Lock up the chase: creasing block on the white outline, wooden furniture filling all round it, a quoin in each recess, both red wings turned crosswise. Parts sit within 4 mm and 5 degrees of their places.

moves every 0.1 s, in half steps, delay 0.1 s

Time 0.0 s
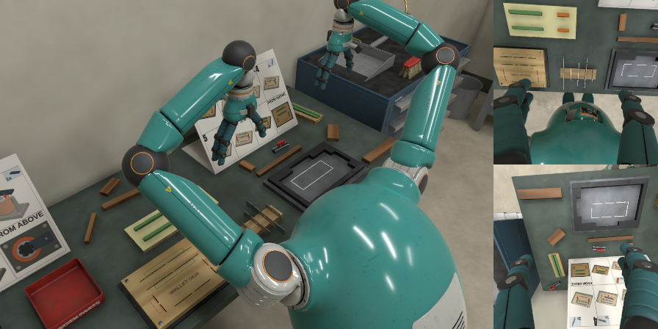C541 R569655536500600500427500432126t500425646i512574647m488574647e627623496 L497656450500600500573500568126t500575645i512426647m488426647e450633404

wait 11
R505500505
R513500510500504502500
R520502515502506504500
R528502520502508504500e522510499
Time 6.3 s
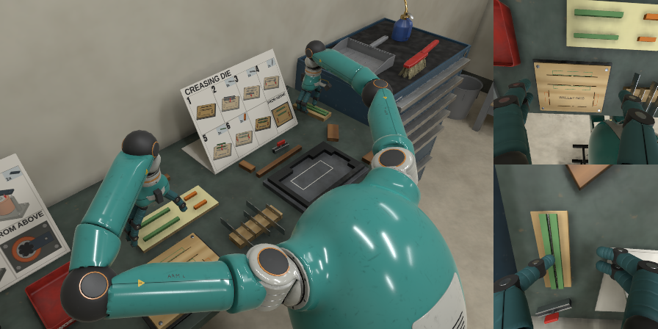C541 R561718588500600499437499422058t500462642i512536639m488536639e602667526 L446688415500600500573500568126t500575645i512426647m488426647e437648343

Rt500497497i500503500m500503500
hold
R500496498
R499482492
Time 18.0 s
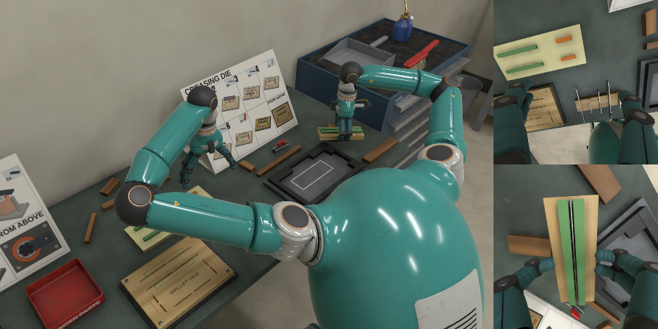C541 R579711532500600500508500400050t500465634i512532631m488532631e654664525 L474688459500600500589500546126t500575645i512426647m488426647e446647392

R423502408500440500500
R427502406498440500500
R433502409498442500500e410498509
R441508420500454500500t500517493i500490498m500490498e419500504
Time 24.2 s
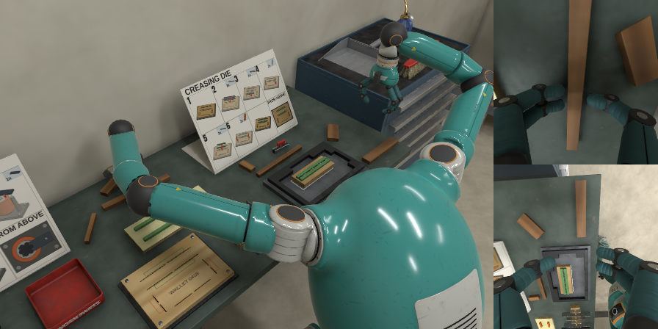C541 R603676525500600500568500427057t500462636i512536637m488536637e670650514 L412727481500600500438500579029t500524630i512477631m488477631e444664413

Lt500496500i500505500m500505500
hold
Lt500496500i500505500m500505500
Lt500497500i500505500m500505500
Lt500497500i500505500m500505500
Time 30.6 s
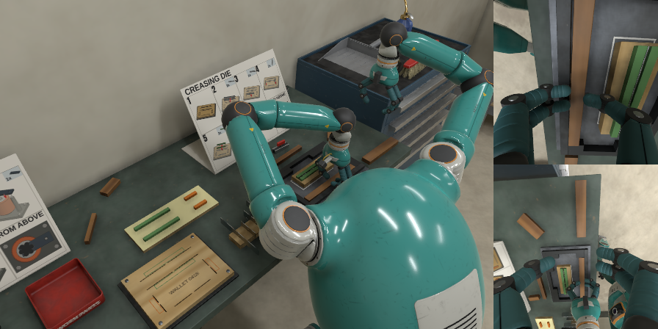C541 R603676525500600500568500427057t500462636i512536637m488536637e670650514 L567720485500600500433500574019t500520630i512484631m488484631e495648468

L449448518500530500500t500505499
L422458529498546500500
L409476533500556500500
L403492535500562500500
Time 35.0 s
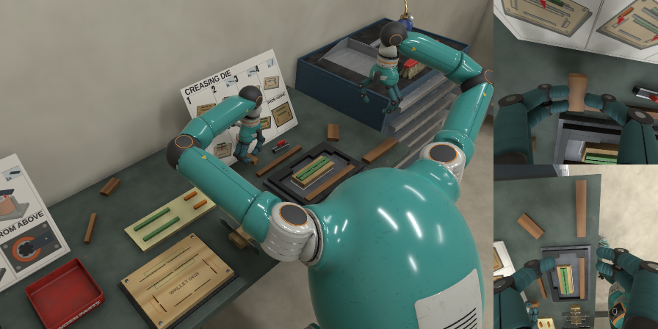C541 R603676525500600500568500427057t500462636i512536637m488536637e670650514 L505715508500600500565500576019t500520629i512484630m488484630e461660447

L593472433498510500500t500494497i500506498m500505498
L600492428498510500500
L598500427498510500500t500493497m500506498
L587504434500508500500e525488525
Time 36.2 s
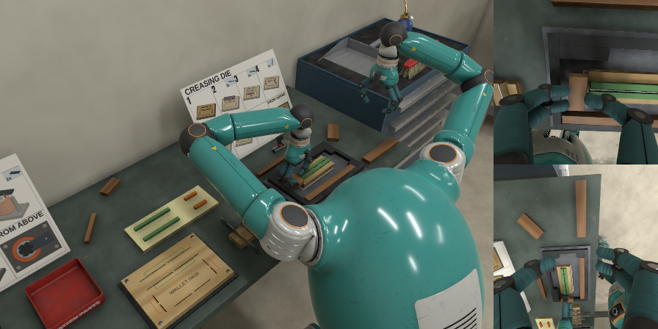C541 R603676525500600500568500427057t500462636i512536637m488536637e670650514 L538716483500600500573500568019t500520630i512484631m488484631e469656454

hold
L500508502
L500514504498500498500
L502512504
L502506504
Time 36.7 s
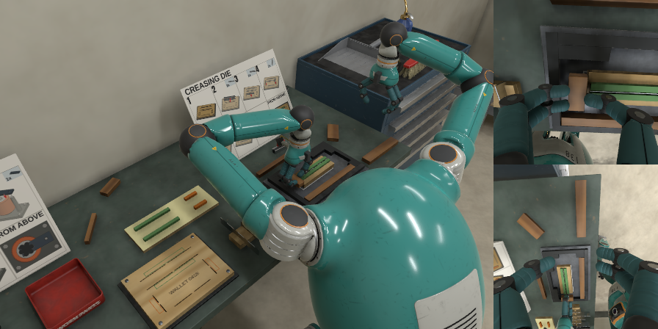C541 R603676525500600500568500427057t500462636i512536637m488536637e670650514 L538717483501600499573500568019t500520630i512484631m488484631e469658454

L502504502
L502506500
hold
hold
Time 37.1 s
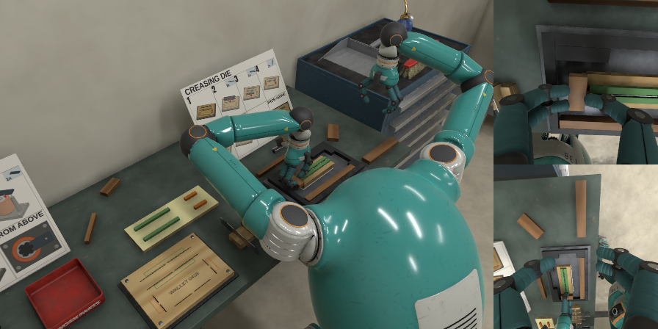C541 R603676525500600500568500427057t500462636i512536637m488536637e670650514 L539719484501600499573500568019t500520630i512484631m488484631e469658455

hold
Lt500496498i500503498m500503499
L500498500t500500499i500501500m500501500
L500496500t500502500i500498500m500498500
L498490500500498500500t500503500i500497500m500497500
L492468499500494500500t500504500i500494500m500494500
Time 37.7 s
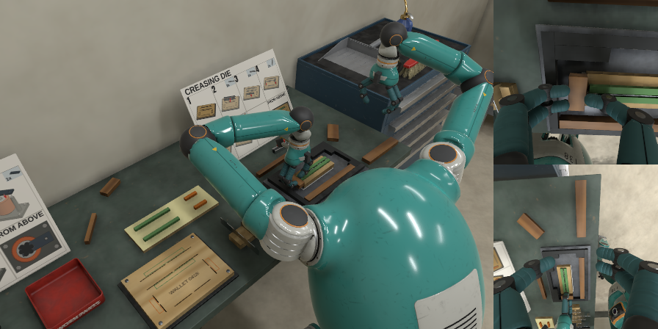C541 R603676525500600500568500427057t500462636i512536637m488536637e670650514 L539718484501600499573500568020t500521630i512484631m488484631e469658455

L478450495500488502500t500502500
L443452487500476502500
L408464479500464500500t500499500
L388480474500454500500
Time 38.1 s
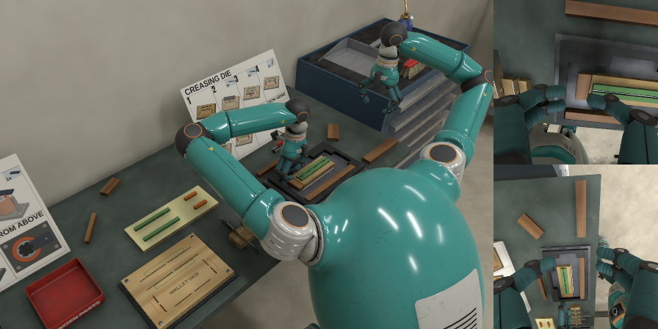C541 R603676525500600500568500427057t500462636i512536637m488536637e670650514 L530709482500600500563500578028t500524630i512479631m488479631e461653444

L386494474500452502500e438490400
L386498474500450502500
L387498472500446502500
L385498472500444500500
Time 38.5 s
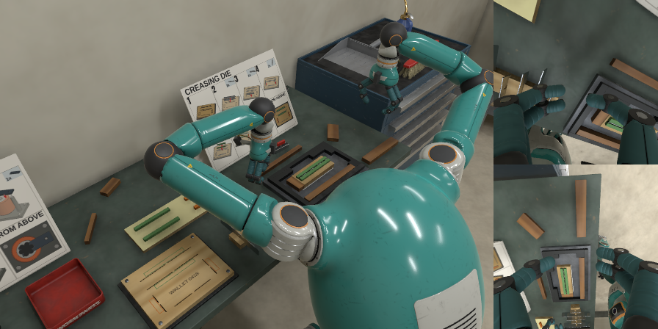C541 R603676525500600500568500427057t500462636i512536637m488536637e670651514 L508707477500600500534500594027t500523630i512478631m488478631e451652427

L384500474500444500500
L387500472500444502500
L389502472498444502500
L391502473498442502500
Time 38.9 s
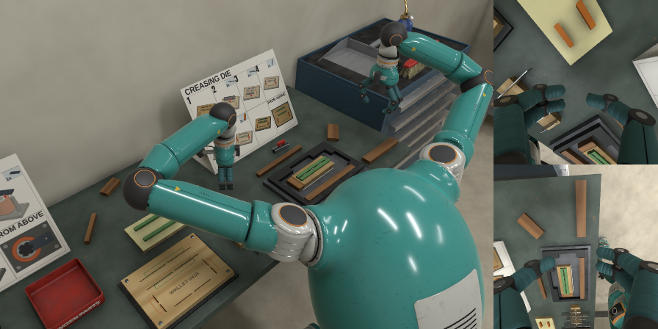C541 R603676525500600500568500427057t500462636i512536637m488536637e670651514 L479707470500600500486500599027t500523630i512478631m488478631e445653401

L391502473500442502500e500496436
L388502474500442502500e503494446
L390500475500442500500
L388500474500442500500
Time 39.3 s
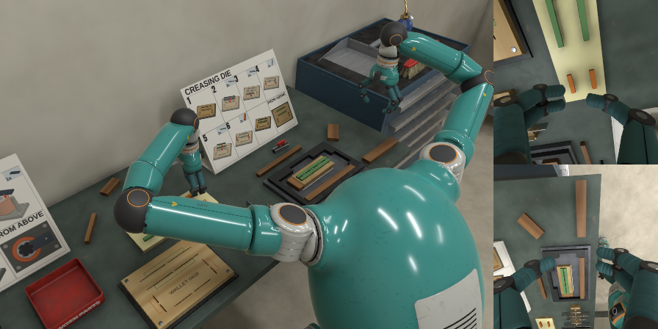C541 R603676525500600500568500427057t500462636i512536637m488536637e670650514 L455708464500600500445501583027t500523630i512478631m488478631e445653389

L390500476500442502500
L388502476500444502500
L386502476500444502500
L386502474500446502500
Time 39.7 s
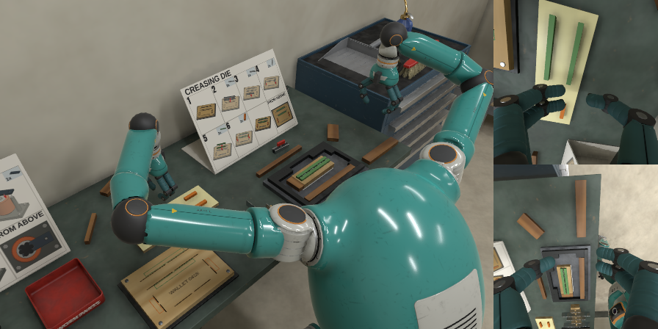C541 R603676525500600500568500427057t500462636i512536637m488536637e670650514 L430708458501600500415501552027t500523630i512478631m488478631e445654386

L387502472500448502500
L385502470500450502500
L387506472500452502500e496506534
L394518475500456502500
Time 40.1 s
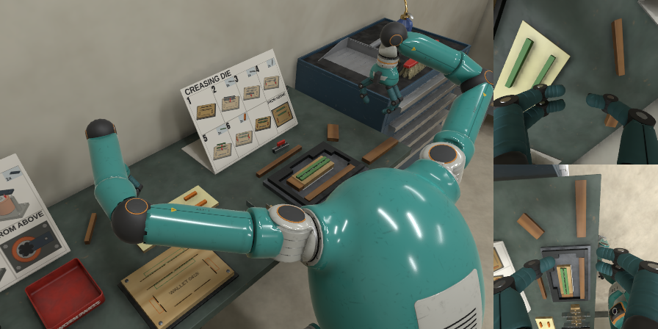C541 R603676525500600500568500427057t500462636i512536637m488536637e670650514 L404708452501600500401501514027t500523630i512478631m488478631e444656391

L408530481500464502500
L439548489500478502500
L472556497
L490546501
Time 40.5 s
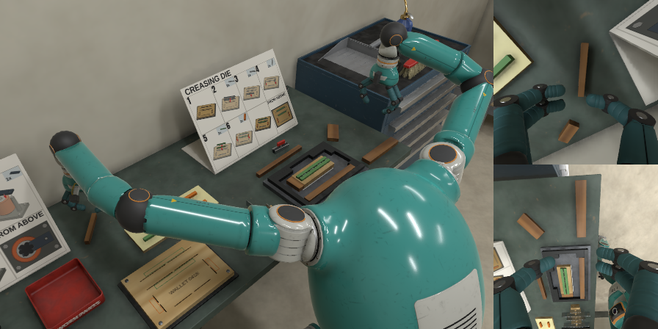C541 R603676525500600500568500427057t500462636i512536637m488536637e670650514 L388716448501600500400501491027t500523630i512478631m488478631e443661399

L498528502
L500512502
hold
hold
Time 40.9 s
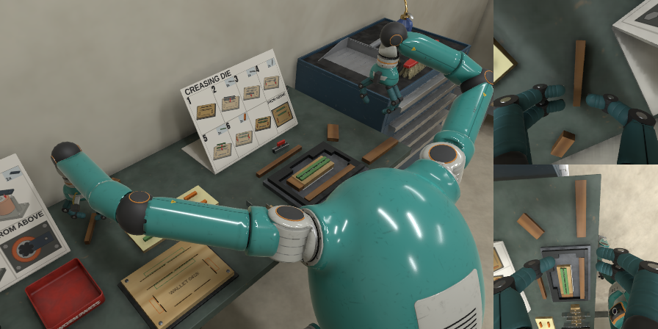C541 R603676525500600500568500427057t500462636i512536637m488536637e670650514 L387722448500600500400500492027t500523630i512478631m488478631e443662399

L498518502t500497500i500504500m500504500
L494532501t500498499i500502499m500502499
L494528501t500497500i500503500m500503500
L498516500t500498499i500502499m500502499
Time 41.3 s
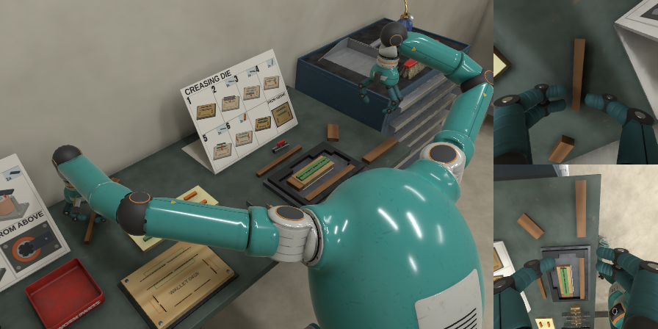C541 R603676525500600500568500427057t500462636i512536637m488536637e670650514 L386726448500600500400500492023t500521629i512481630m488481631e442664400

L500506498t500499500i500501500m500501500
L500502498t500499499i500502499m500502499
Lt500501500i500500501m500500501
Lt500500501m500500501
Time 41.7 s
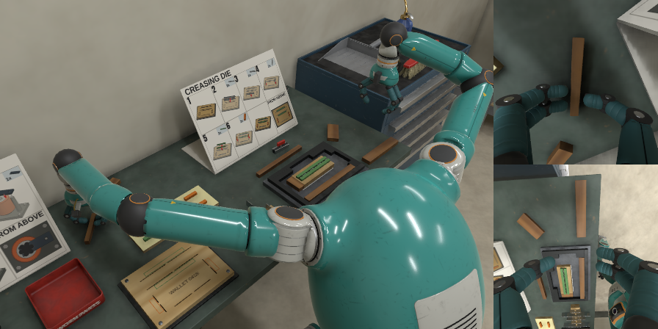C541 R603676525500600500568500427057t500462636i512536637m488536637e670650514 L386727448500600500400500492020t500519629i512482631m488482631e442664399

Lt500497501i500504500m500504500
Lt500495501i500505500m500506500
Lt500495500i500505500
Lt500496500i500505500m500505500
Lt500497500i500505500m500505500
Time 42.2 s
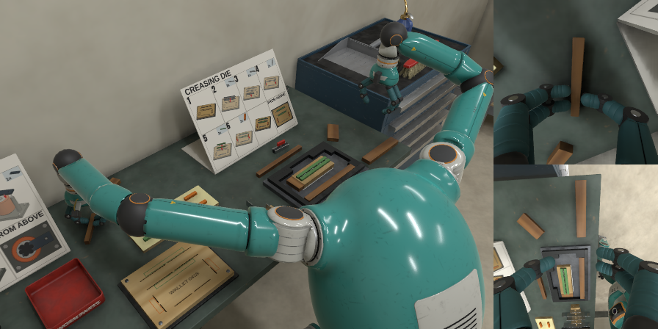C541 R603676525500600500568500427057t500462636i512536637m488536637e670650514 L386727448500600500400500492012t500515630i512486631m488487631e442664399

Lt500501499i500501499m500501499
Lt500499497i500502498m500502498
Lt500496496i500503497m500503497
Lt500494497i500504498m500504498
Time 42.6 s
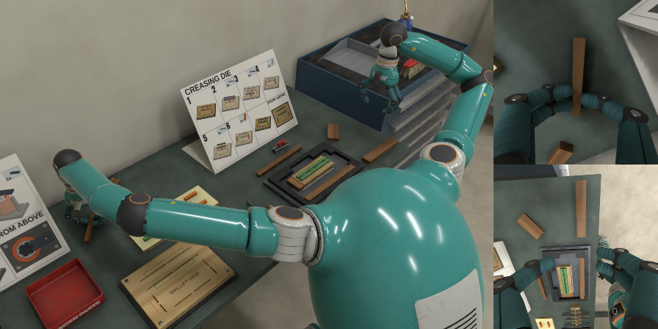C541 R603676525500600500568500427057t500462636i512536637m488536637e670650514 L386727448500600500400500492009t500515629i512489630m488489630e442664399

Lt500497499i500501499m500502499
L500500500i500502500
L498494500t500497499m500503499
L498484500t500496499i500503500m500504499
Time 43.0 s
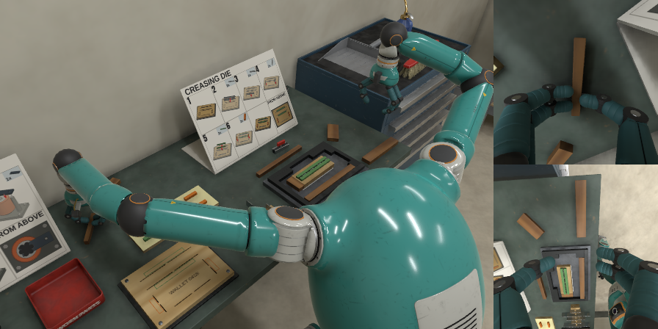C541 R603676525500600500568500427057t500462636i512536637m488536637e670650514 L386727448500600500400500492008t500514629i512489630m488489630e442664400

L504462502500502500500t500495498i500504499
L512444503500510500500t500494497i500505498m500505498
L537434511500528500500m500506497
L564436518500546500500
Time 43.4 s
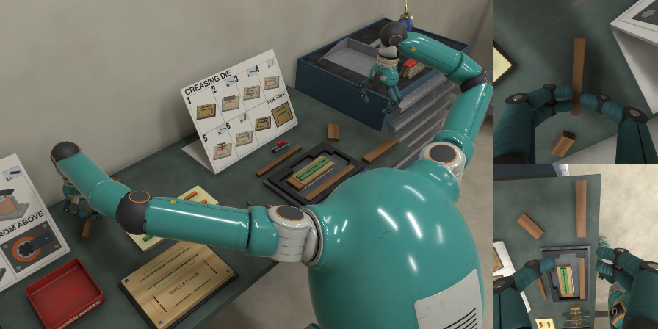C541 R603676525500600500568500427057t500462636i512536637m488536637e670650514 L388718449500600500400500498007t500514629i512489631m488489631e443660397

L584458522500556500500t500493496i500505497
L596482526500560500500
L597494528500562500500
L597498528500564498500
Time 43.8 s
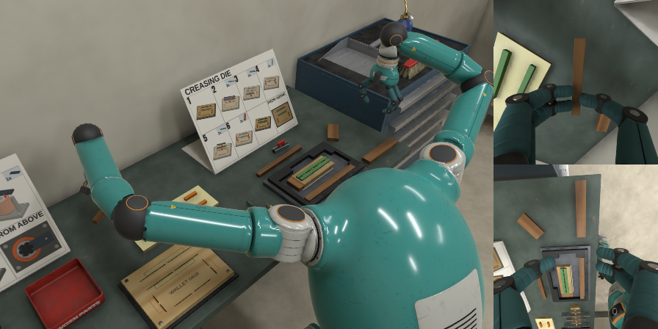C541 R603676525500600500568500427057t500462636i512536637m488536637e670650514 L407710454499600500408499540007t500514629i512489631m488489631e444656388

L596500526498564498500e503490492
L594498524498564498500e502490498
L592498523500558498500e502492500
L588500521500552498500
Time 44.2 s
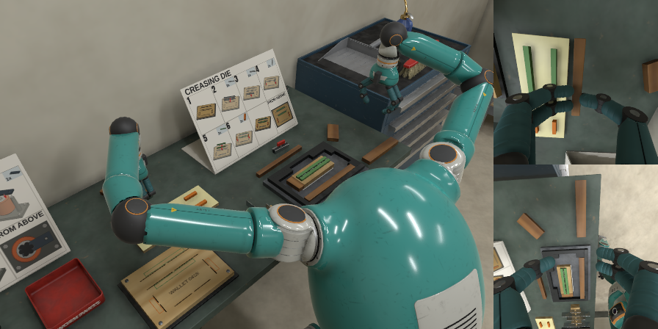C541 R603676525500600500568500427057t500462636i512536637m488536637e670650514 L428709460499600500438500578007t500514629i512489631m488489631e445654387

L574498517500542498500
L561498515500532498500
L543498513500520498500
L525500509500510498500
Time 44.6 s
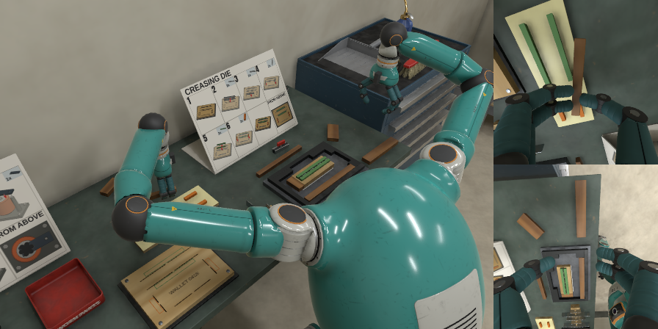C541 R603676525500600500568500427057t500462636i512536637m488536637e670650514 L443709463500600500463500593007t500514629i512489631m488489631e444654389

L510500503500504498500
hold
L500500500500500500500
hold
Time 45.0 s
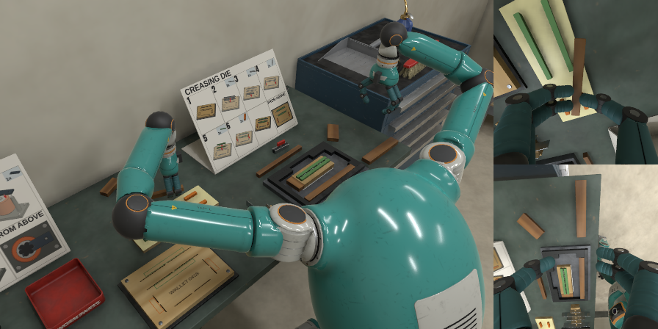C541 R603676525500600500568500427057t500462636i512536637m488536637e670650514 L445709464500600500466500594007t500514630i512489631m488489631e444654389

hold
B499497502
B497491504
L502498500 B494485507
B492479510
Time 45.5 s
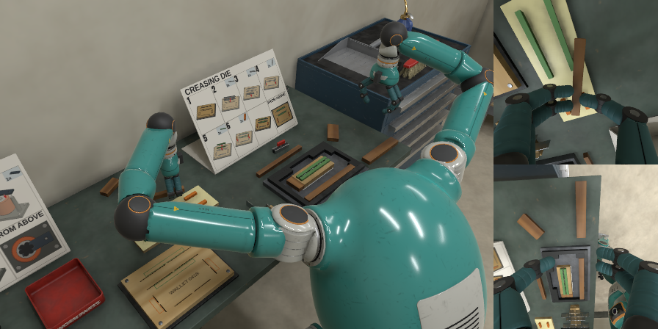C541 R605676526500600500569500427057t500462636i512536637m488536637e672650515 L448709463500600500465500594007t500514630i512489631m488489631e448654388

B490475512
B489471514
B488468515
B488466516
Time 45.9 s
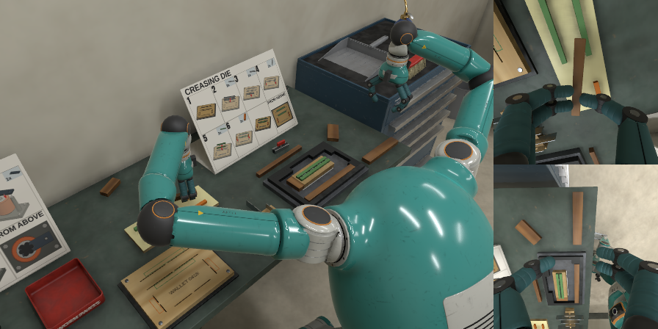C541 R613676528500600500572500430057t500462636i512536637m488536637e680650521 L459709459500600500461500592007t500514630i512489631m488489631e462654384

B487465517
B487466517
B488467516
B489470514
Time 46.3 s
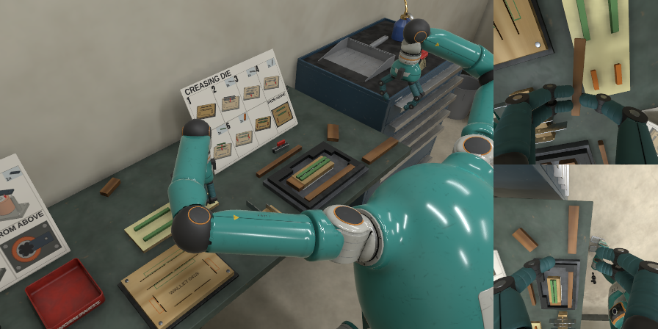C541 R622676531500600500575500434057t500462636i512536637m488536637e688650526 L471709455500600500457500590007t500514630i512489631m488489631e475654381

B490473513
B491478511
B493483508
B496489505
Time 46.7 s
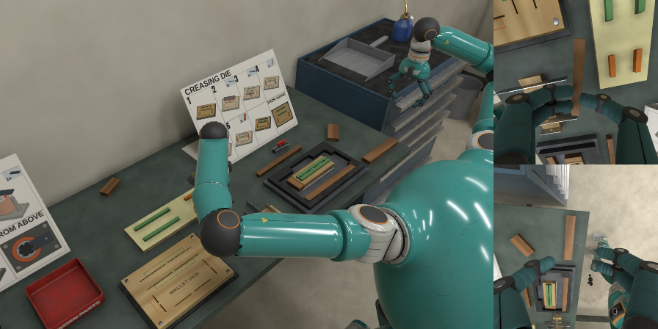C541 R630676534500600500577500437057t500462636i512536637m488536637e697650532 L482709452500600500453500588007t500514630i512489631m488489631e491654378

B498495503
hold
hold
hold
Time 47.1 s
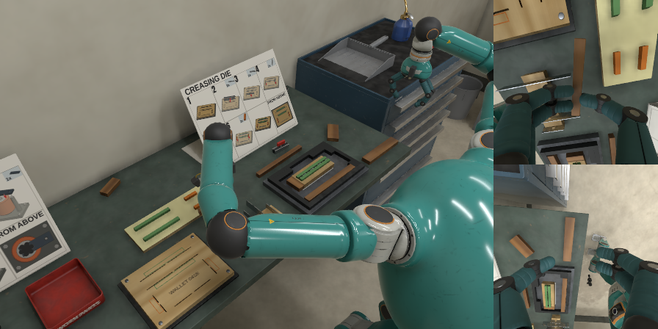C541 R630676534500600500578500437057t500462636i512536637m488536637e698650533 L483709451500600500453500588007t500514630i512489631m488489631e493654377

hold
L523500509500512500500
L546500520500526500500
L571500531500542500500
